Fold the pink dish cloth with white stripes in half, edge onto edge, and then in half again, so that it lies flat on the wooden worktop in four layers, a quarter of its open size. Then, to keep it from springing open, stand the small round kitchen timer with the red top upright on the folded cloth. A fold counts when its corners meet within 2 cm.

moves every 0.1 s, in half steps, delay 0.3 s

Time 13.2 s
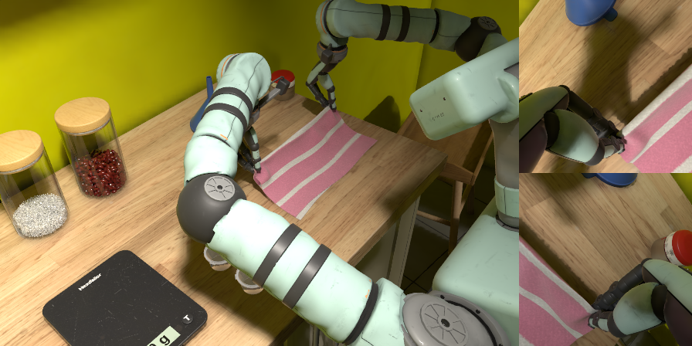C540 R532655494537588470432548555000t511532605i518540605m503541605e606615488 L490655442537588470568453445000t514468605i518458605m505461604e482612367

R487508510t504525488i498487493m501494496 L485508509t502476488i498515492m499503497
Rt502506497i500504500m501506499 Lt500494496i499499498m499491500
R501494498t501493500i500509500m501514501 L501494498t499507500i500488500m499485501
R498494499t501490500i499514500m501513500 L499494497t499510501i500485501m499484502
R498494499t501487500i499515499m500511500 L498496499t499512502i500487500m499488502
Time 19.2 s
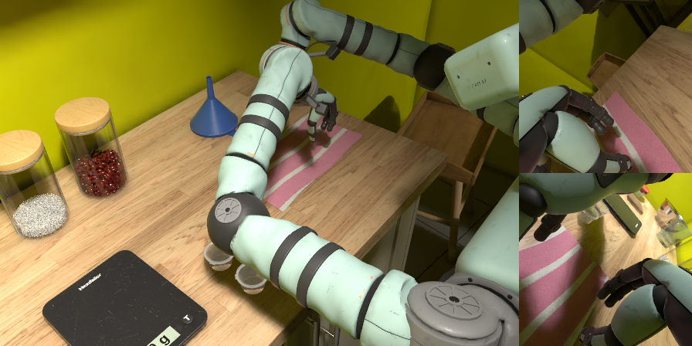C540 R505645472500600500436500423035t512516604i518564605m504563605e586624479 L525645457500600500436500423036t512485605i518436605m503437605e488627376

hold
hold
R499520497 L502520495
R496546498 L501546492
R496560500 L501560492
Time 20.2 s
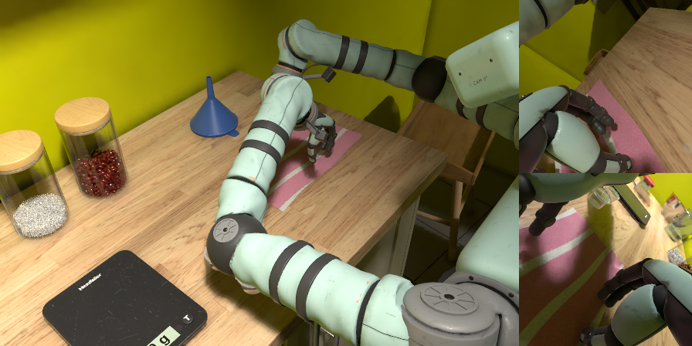C540 R504660473500600500436500423035t512516604i518564605m504563605e586631479 L525660456500600500436500423036t512485605i518436605m503437605e488635373

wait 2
R501498498 L501498498
R501502498 L501500498
R502506496 L501502498
R502510496
R501512498 L501500498
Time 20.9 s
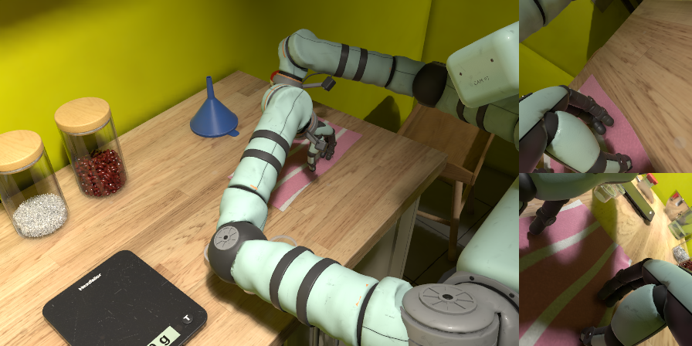C540 R504663473500600500436500423035t512516604i518564605m504563605e587634479 L525663456500600501436500423036t512485605i518436605m503437605e488639372

Rt501500500 L501502498
Rm500501501 L499504497t501500499
Rt501500501
Ri501501500
Rt502500501m499502501 L500504500
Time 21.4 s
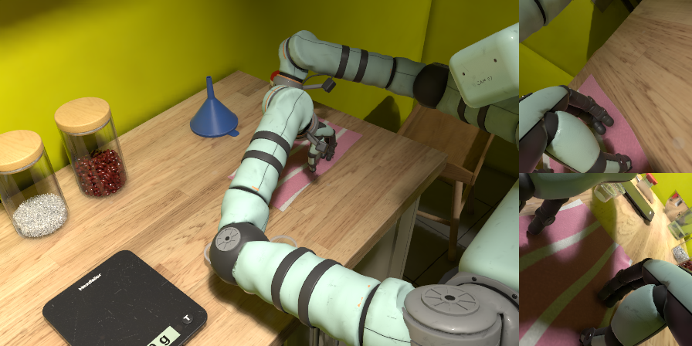C540 R504664472500600500436500423035t512515604i517563605m504563605e586634479 L526664456500600501436500423036t512485605i518436605m503437605e488639372

hold
Ri501502501
Rm500503501 Lm500499500
R502510501t501506500i500496500m500496500 Lt500496501i500505500m500505500
Ri500495500m500495500
Lt500496500m500505500
R501508498t501506500i500495500m500495500 Lt500495500i500505500m500505500
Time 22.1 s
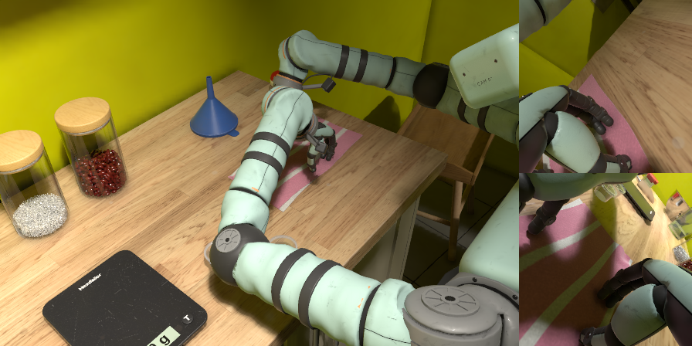C540 R504664472500600500436500423035t512515605i518563605m503563605e586634479 L526664456500600501436501423036t512485604i518436605m503437605e488640372

Rt501506500i500495500m500495500 Lt501495500i500505500m500505500
Rt501506500i500495500m500495500 Lt501495500m500505500
Rt500507499i500495500m500495500 Lt500495500i500505500m500505500
Rt500507499i500495500m500495500 Lt500495500i500505500m500505500
Ri500495500m500495500 Lt500495500i500505500m500505500
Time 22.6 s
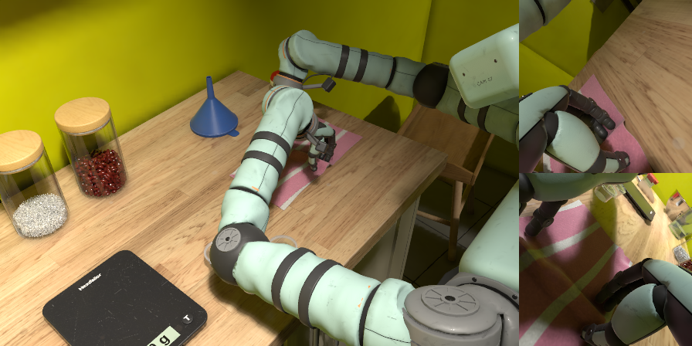C540 R504664472500600500436500423025t512519605i518557605m503556605e586634479 L526664456500600501436501423025t512481605i517442605m503444605e488639372

Rt501505500i500495500m500495500 Lt500495500i500505500m500506500
R502510501i500495500m500495500 Lt500495500i500505500m500506500
Rt500504500i500495500m500495500 Lt500494500i500505500m500506500
Rt500505500i500495500m500495500 Lt500494500i500505500m500506500
Rt501506500i500495500m500495500 Lt501494499i500505500m500506499
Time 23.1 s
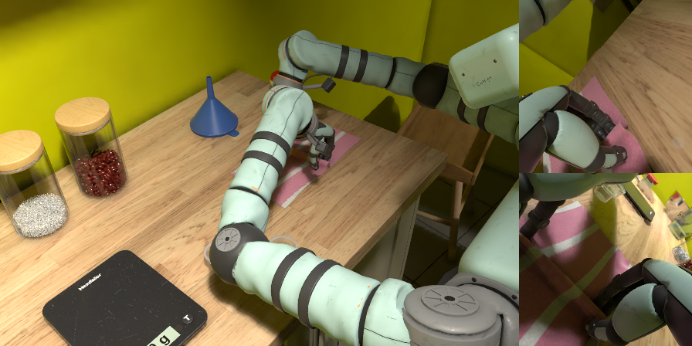C540 R504664472500600500436500423011t512525604i518549605m503549605e586634479 L526664456500600501436501423012t512475605i517449605m503451606e488639372

R502510501t501501500i500494499m500495500 Lt501493500i500505500m500506500
Ri500493498m500494499 Lt501498499i500506499m500502499
R500508500t501508498m500498499 Li500507498
Rt502521493i498488495m501495497 Lt501488496i500507497m501506497
R502510501t504532485i497482490m501492494 Lt503475491i499514494m501510496
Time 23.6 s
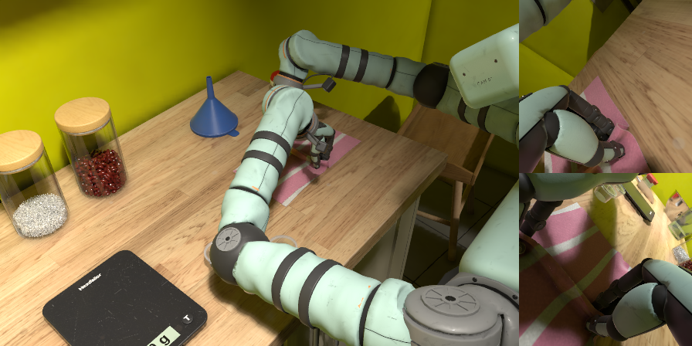C540 R504664472500600500436500423003t512528605i518543606m503543606e586634479 L526664456500600501436501423002t512471605i517455606m503457606e488639373

Rt505535482i498478488m501490494 Lt505464483i498520489m501514493
Lt505462481i498523488m501514492
hold
R500508500
Rt505535482m502489494 Lt505463480
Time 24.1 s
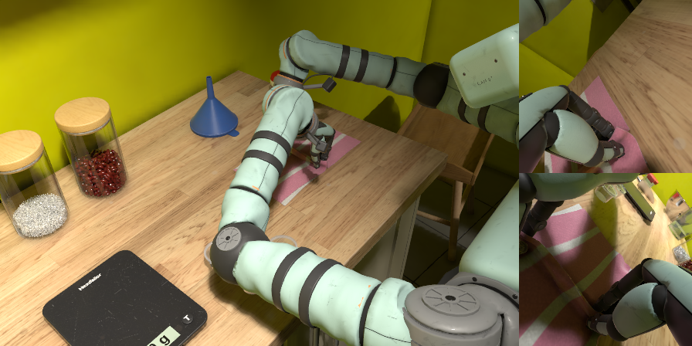C540 R504664472500600500436500423000t512529605i517541605m504542605e587634479 L526664456500600501436500423000t512471605i516457605m503458606e488639373

hold
R499498497i497478487 L498496495
R495478491i497477487 L493476490
R491454485497502503500m502489494 L490454487497500501500
R489436480495500506500 L489434480494500504500
R487430475491500509500 L485430474490500509500
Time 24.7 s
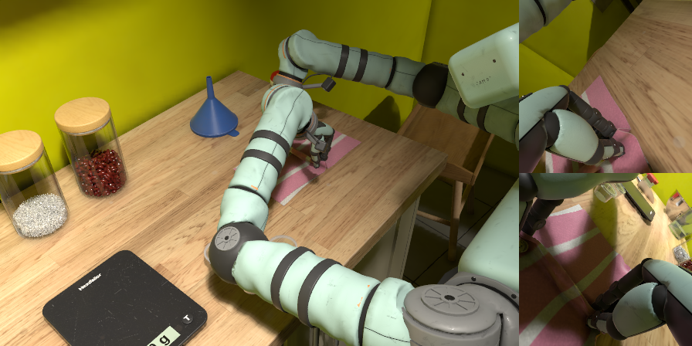C540 R504663472500600500436500423000t513530605i518542605m503541605e586634479 L525663456500600500436500423000t512470605i518458606m504458606e488639372

R481434470486500511500 L481432470486500511500
R472440464484500512500 L474440464485500513500
R467448457484500512500 L466448459485500513500
R464452453485500513500 L461452454484500512500
R465456451485500513500 L462452452483500514500
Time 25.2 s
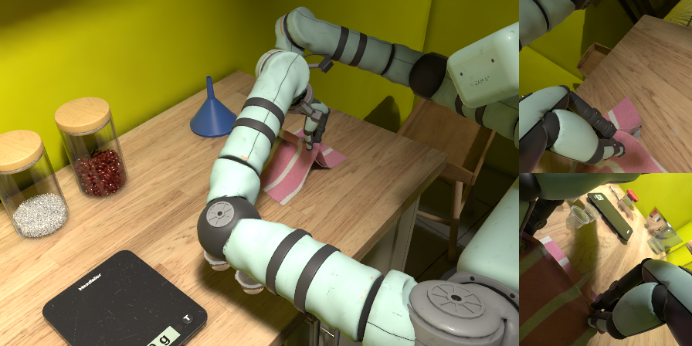C540 R499647466493599492436489424000t514531605i518542606m503540605e583628478 L520646449493599492436489424000t512470605i518458606m504458606e486625371

R465456451483500514500 L463456451483500514500
R463460451483500514500 L463460451483500514500
R461464450485500515500 L461464450484500512500
R461470450485500513500 L461468450484500512500
R464476453488502512500 L464474453486500511500
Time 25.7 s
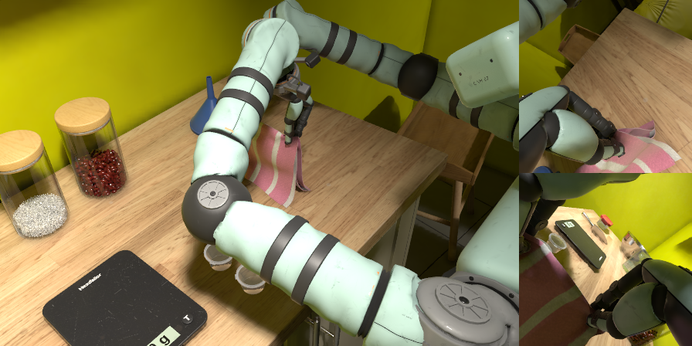C540 R488634453481595476439470427000t514531605i518542606m503540605e576625472 L509634436480595478439470427000t512470605i518458605m504458606e483610366

R470482458492502508500 L471480461490500507500
R482488472496500505500 L481486474
R494492489 L492494488
L501498498499500502500m501514492
hold
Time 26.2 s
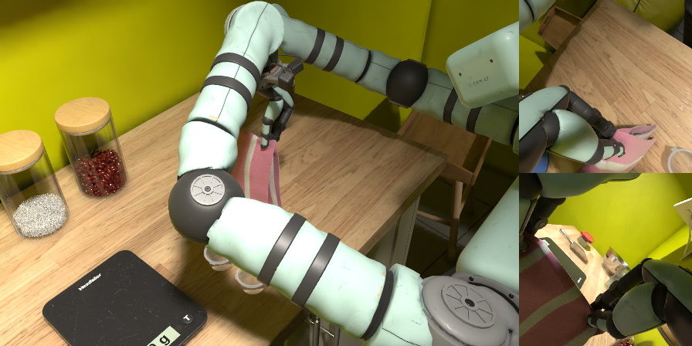C540 R478628441473590467442457431000t514531605i518542606m503540605e569625465 L499627425472590467442457431000t512470605i518458605m504458606e482601358

hold
hold
R503498497
R505500498 L505498498
hold
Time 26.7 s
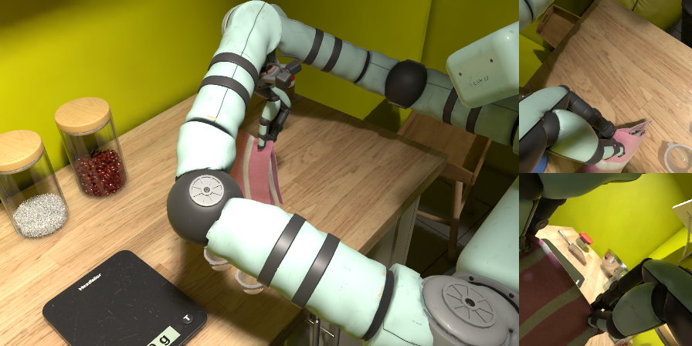C540 R477627440472590466443456431000t514531605i518542606m503540605e568625464 L498626424472590467442456431000t512470605i518458605m503458606e481600357

L503498499
R503496499
hold
hold
hold
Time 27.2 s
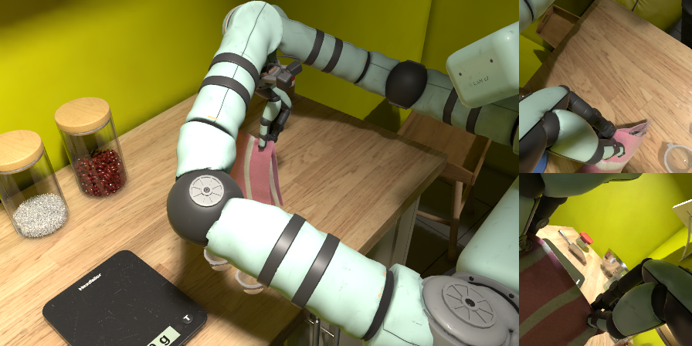C540 R477627440472590466442456431000t514531605i518542606m503540605e568625465 L498627424472590467442456431000t512470605i518458605m503458606e481600357

hold
hold
R520506520 L520506520
R539516541e530514531 L539516541
R550522555 L548522554
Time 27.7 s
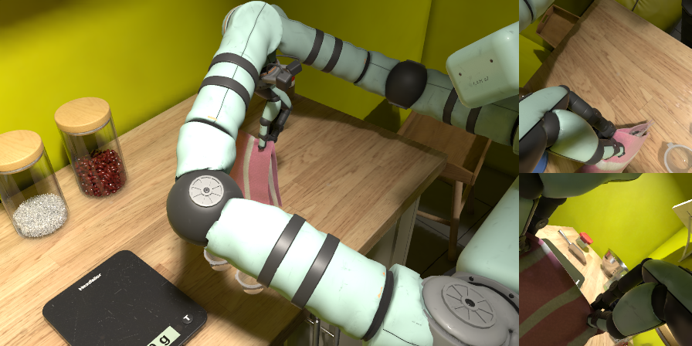C540 R477627440472590466442456431000t514531605i518542606m503540605e568625465 L498627424472590467442456431000t512470605i518458605m503458606e481601357

R553526559 L551526558
R552534556 L553534554
R547540552 L550540551
R544546548 L544546548
R544548548 L542548547
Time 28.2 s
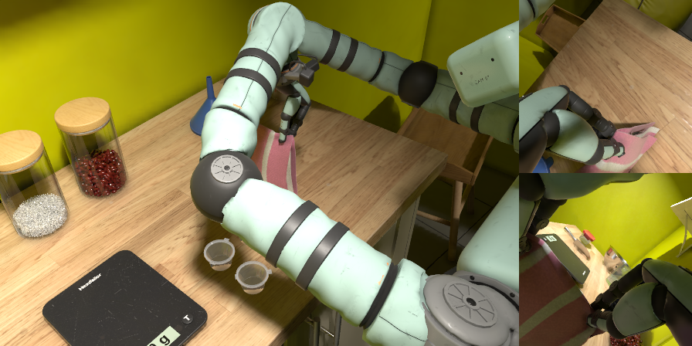C540 R486632451471590466442456431000t514531605i518542606m503540605e577630473 L507632435472590466442456431000t512470605i518458605m503459606e487603368

R542550547 L543550546
R543552546 L543550546
R543550546 L541550545
R541550545 L541550545
R540546544 L540548544
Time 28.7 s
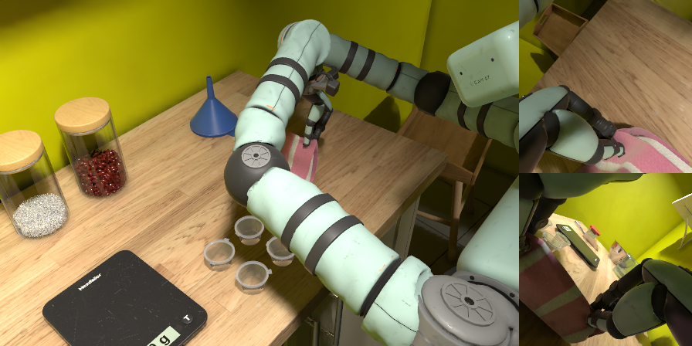C540 R498646465471590466443456431000t514531605i518542606m503540605e588639479 L519645449472590466442456431000t512470605i518458605m503458606e496610381

R537542540 L539544541
R531534534 L534534533
R524522524 L524522524502500501500
R513508510t502525488i498484492m501496496 L512508512t504472487i498514493m501507495
R505498502t500507496i499502499m500507499 L505498502t501491496i500498499m500495498
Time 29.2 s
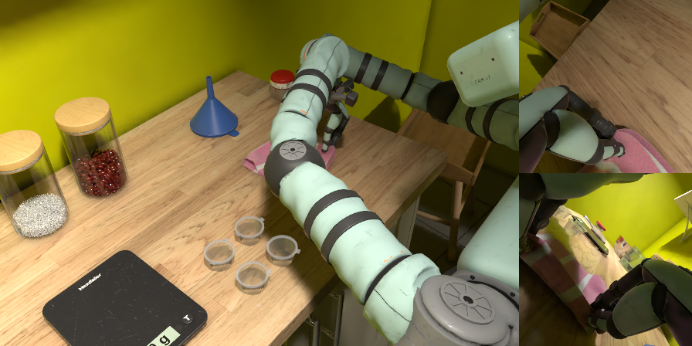C540 R510660479471590466443455431000t514531605i518542606m503540605e597646482 L531660463472590466442456431000t512470605i518458605m503459606e509618392

Rt499493500i500508499m500512500 Lt500505499i499492499m500487499
R501496498t499490500i500513499m500514501 L502494496t500508499i499487500m500488499
R503494499t499488501i500513499m501513501 L503494499t500510500i499487500m501489500
R503492499t500494500i500507500m500506501 L503494499t500506500i500492500m500496500
Lt500502500i500498500m500499500
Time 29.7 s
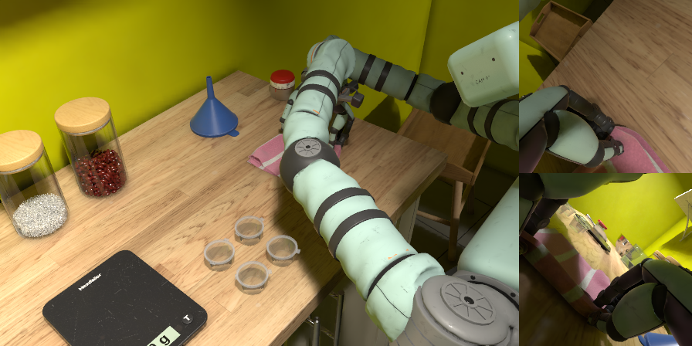C540 R513663482472590466443456431005t513530604i518547605m503548604e599647482 L534662466472590466443456431006t513470604i518453605m503450605e515619395

Ri500499501 Li500501500
Rt500505500 Lt500499500
Rt501511498i500497499m500498499
Rt501516496i500493497m500496498
Rt501511497i500494498
R501496494t500503500i500499500m500498500 L499496493
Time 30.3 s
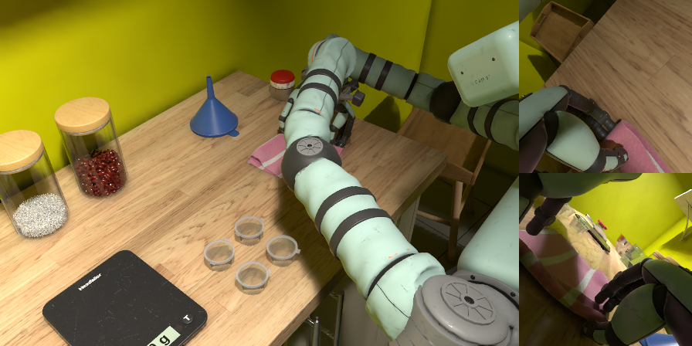C540 R513662483472590466443456431022t513522604i518557605m503556605e599647482 L534661467472590466443456431021t513478604i518444605m503444605e516619396

Rt500497501i500502501m500500501
R500496496t499495502
Ri500502501
Rt499497501
Rt500497501
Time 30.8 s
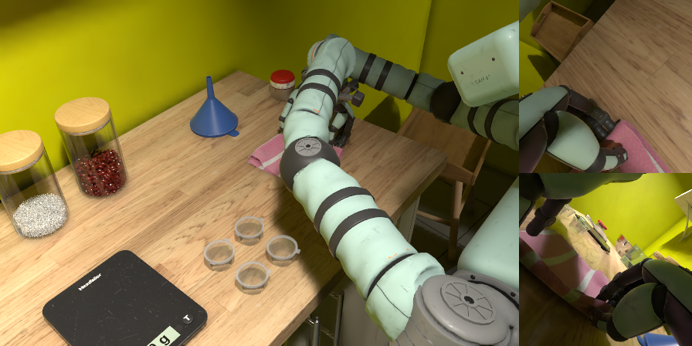C540 R513662482472590466443456431005t514535602i518552604m503553604e599647482 L534661466471590466443456431020t513477604i518444605m503444605e515619395

R502494496i500501500 L500494496t500502500i500498500m500498500
R503480499 L500476496
R504462502t500496501m500501501 L500452496
R505454504503510497500t500489501i500506501m500507501 L498446490503498499500
R504456506506524492500t500494501i500502501m500503501e524474515 L489450484506498496500
R503460508507530490500t500492500i500505500m500506500 L482456477507498494500
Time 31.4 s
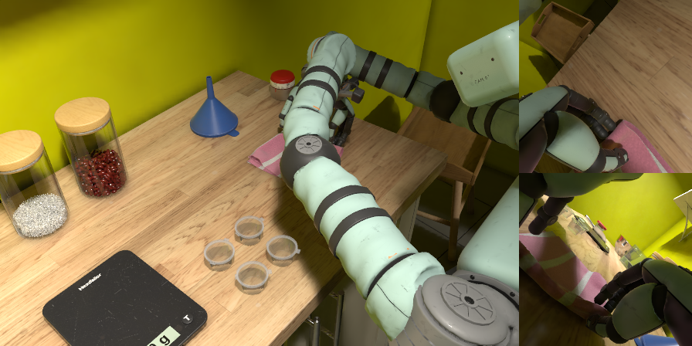C540 R513659483472590466443456431012t513529604i518555605m503553605e599646482 L534658466471590466442456431023t513478604i518443605m503443605e515618395

R503464512509532491500t500490500i500508500m500509500 L477462472508496492500
R502466516509532491500t500485500i500514500m500514500 L474468469508496492500
R503466519509532491500t500482500i500517500m500517500 L471474467510496493500
R503470523509532491500t500481500i500518500m500518500 L470478465510496493500
R502474525509532491500t500482498i500515499m500518499 L468482464508498492500
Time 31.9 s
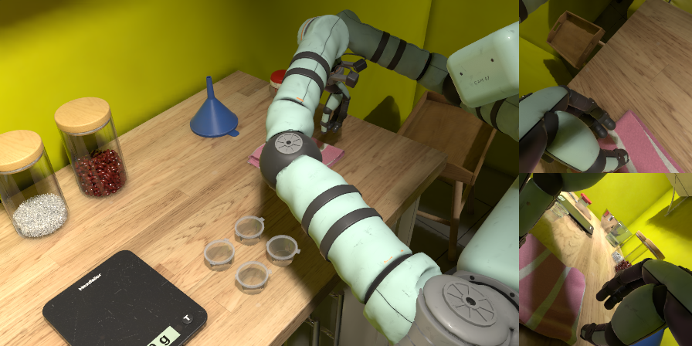C540 R514649487472594479424465445034t513516605i518563606m503563606e606639486 L530646462476593472443463427024t513479604i518442605m503442605e508613391

R499476526509532491500t500487498i500510499m500513499 L468484464508498492500
R500478529509534491500i500507498 L468486464508496492500
R500480529509534491500i500504499 L468486464508496492500
R500484529509532489500 L468486464508496492500
R498484530509532489500 L468486464508496492500
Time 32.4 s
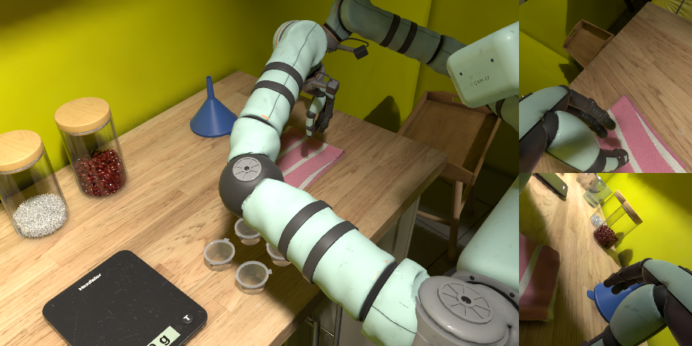C540 R514643495477597494408476469081t513491604i518586605m503588605e610631488 L521642453483596480443474422024t513479604i518442605m503442605e494614380

R495486531510532491500 L466488463510498493500
R492488532510532491500 L466490463510498493500
R492490532509532489500 L466490463508496492500
R491494531509532489500 L466490463507496494500
R489496530509532491500 L467490466508496492500
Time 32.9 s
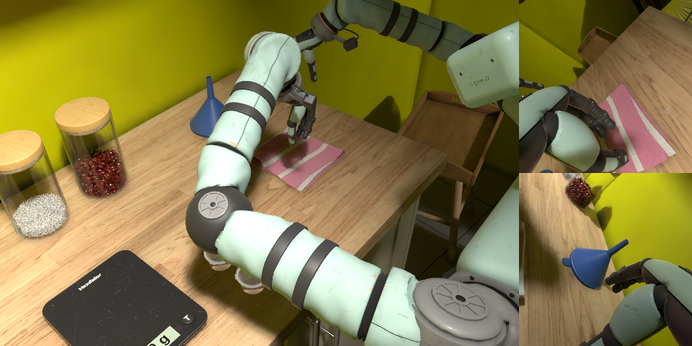C540 R513640505487599508401487498081t513489603i518589604m503589605e610624488 L512639444490599488444485419024t513479604i518442605m503442605e483617367

R489496530509532491500 L467492466508496492500
R488498532511532490500 L466494463510498493500
R484500530511532490500 L466494463509498495500
R483502529509532489500 L465496465506496496500
R484504530508526492500 L467496466502498496500
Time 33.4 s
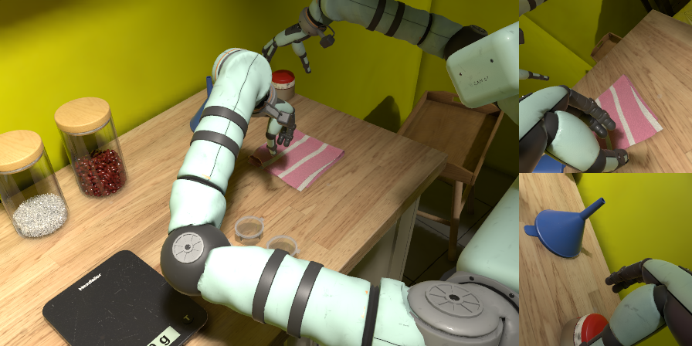C540 R511639515501599517404496528081t513489603i518589604m503589605e602618486 L503637435497600496446495416024t513479604i518442605m503442605e476620354

R485504528507518494500 L467494466
R491502520 L479494478500500500500
R498500505503502499500
hold
hold
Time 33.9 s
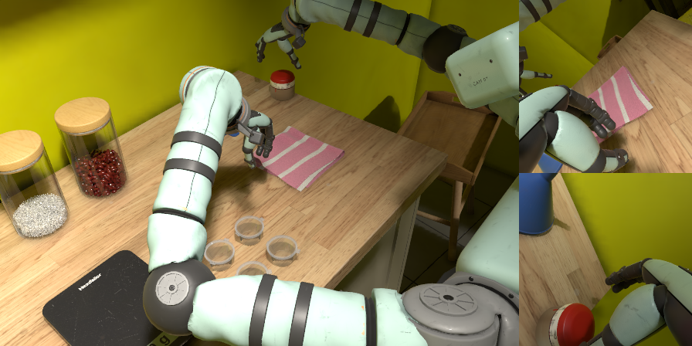C540 R506640524513597522413501549081t513489603i518589604m503589605e590615481 L493637426500600500448500415024t513479604i518442605m503442605e473623342

hold
hold
L501498498
hold
L502498501
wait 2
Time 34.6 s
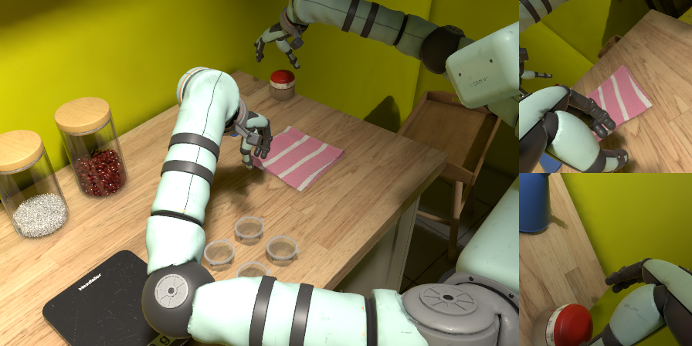C540 R506641524513597522413500550081t513489603i518589604m503589605e589615480 L493637426500600500448500415024t513479604i518442605m503442605e472623341

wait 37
R499496473497486501500t500508501i500493501m500496500 L508502501500502500500
R494494449494474499500t500509501i500491501m500490500 L514506504
R491492441494468499500t500508501m500487500 L516508507500502500500
R490492439492466499500t500506500i500494500m500494500 L516508507500504500500
R489494436492464499500t500505500i500495500m500495500e496500498 L516508507
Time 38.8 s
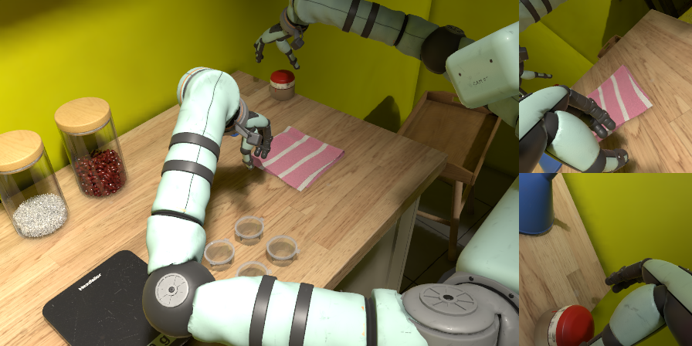C540 R505641522512597522411501546081t513491604i518587605m503589605e590615481 L494637426500600500447500415024t513479604i518442605m503442605e473624342

R490494434492464499500t500509501i500494501 L516508507500502500500
R490492434492464499500t500502500i500498500 L516508507500504500500
R489494436492464499500 L515508507
R488496438492464499500 L515508507502502501500e504518515
R488498438491466500500 L516508507502504501500
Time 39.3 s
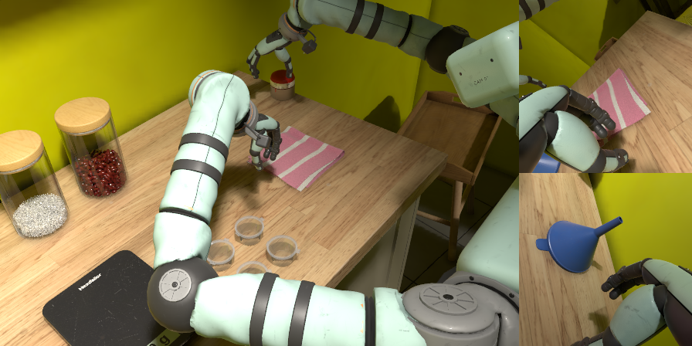C540 R502639506507598519401504515061t513503605i518576605m503577605e591616482 L498640429500600500445500416024t513479604i518442605m503442605e473625345

R488498438492466499500 L516510507
R486500437492464499500 L516510507500502500500
R486500439492466499500 L515510507500502500500
R486502439492466499500 L513512506500504500500
R486502439492466499500 L513512506
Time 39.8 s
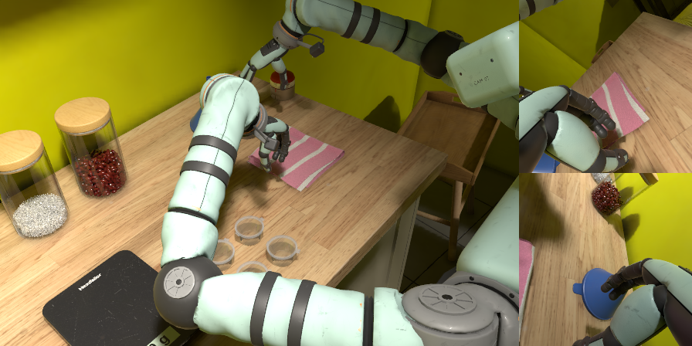C540 R498639489502599514402505481060t513503604i518575605m503576605e588618480 L502644431500600500443500418024t513479604i518442605m503442605e474628348

R486506439492466499500 L513512506501502498500
R486506439492464499500 L513512506500502500500
R485508441492464499500 L511514505500504500500
R484514443492466499500 L509514504
R484520443494468499500 L507516503
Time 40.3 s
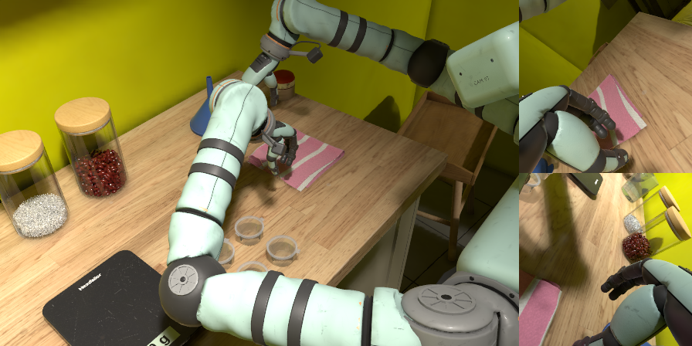C540 R493641472500600507413504450060t513503604i518575605m503576605e580620475 L505648434500600500440500420024t513479604i518442605m503442605e475631350

R482530442496478500500 L507518503
R482540446497490501500 L507520503
R487542461 L508518501
R491536476 L506512501
R496522489500500500500 L504504500
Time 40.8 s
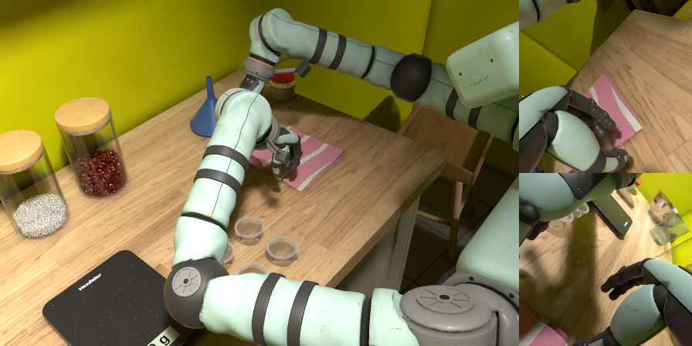C540 R489645457500600501431501427060t513503604i518575605m503576605e571624468 L507652435500600500439500421024t513479604i518442605m503442605e476634352

hold
hold
hold
hold
L502498501
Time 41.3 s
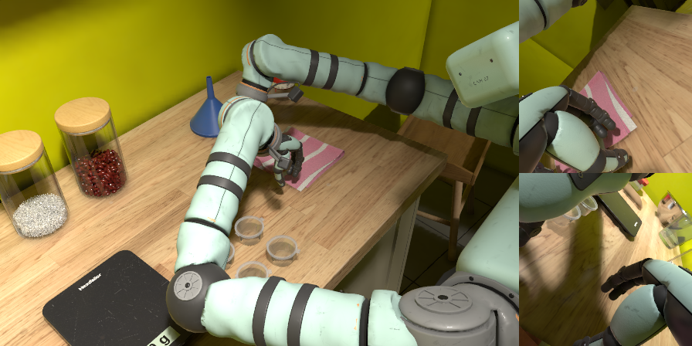C540 R485655450500600500433500426060t513503604i518575605m503576605e569629465 L508656435500600500439500421024t513479604i518442605m503442605e476636352

R506498501
hold
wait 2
R503508499497500501500 L501506498
R503522499 L501518498
R503528499499500502500 L501522498
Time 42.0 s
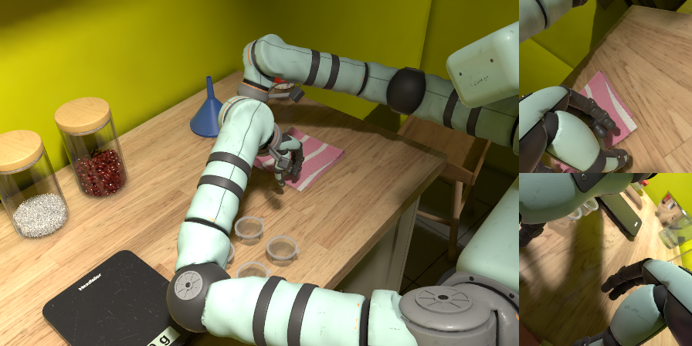C540 R486655450500600500433500426060t513503604i518575605m503576605e570629466 L508656436500600500439500421024t513479604i518442605m503442605e476636352

R503526499498500504500 L501522498
R504522500 L503518499
R503516499 L503514499
R503508499 L501506498
L501500498
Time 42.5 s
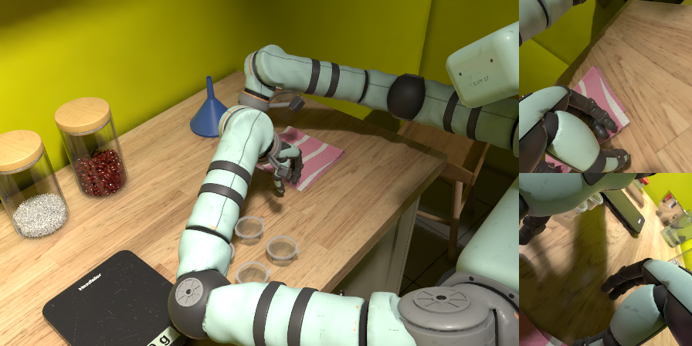C540 R485660450499600499433498426060t513503604i518575605m503576605e571634466 L507661436500600500439500421024t513479604i518442605m503442605e477640351

R503498497
hold
hold
R503498499t500501500
R503500499 L503498499
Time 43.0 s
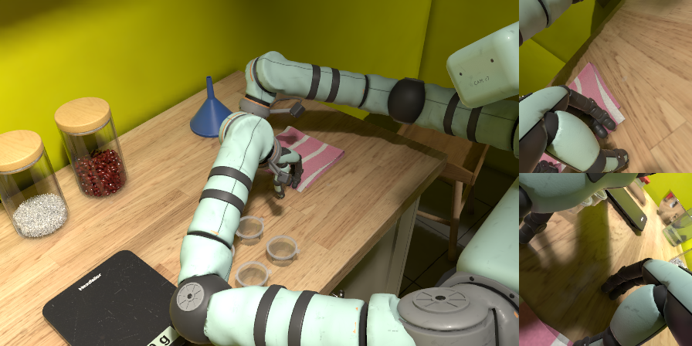C540 R486664450499600498433498426060t513503604i518575605m503576605e571635466 L507664436500600500439500421024t513479604i518442605m503442605e477641351

R503502499 L503500499
R503504499
hold
L500500500
R502504501
L505500498
L508500497499498502500
Rt501502501 L510500498499494502500
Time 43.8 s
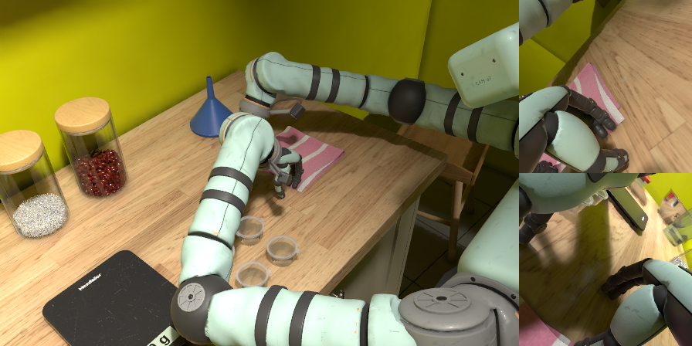C540 R486664450499600499433498426061t512502604i518575605m503576605e571635466 L508664436500600500439501421024t513479604i518442605m503442605e477641351

L512500499500494500500i501500501
L512500497500496500500
R503504499 L512500499500496500500i501499501
Rt501502500 L512502499500496500500
L510502498500496500500i500498500
